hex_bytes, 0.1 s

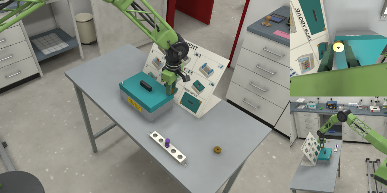R 114 710 788, 0 100 0, -58 0 -81, 29. Base. Camera 818, -1 68 73, 100 1 0

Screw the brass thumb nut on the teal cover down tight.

8007FD7FB8018019F4FFF800800800
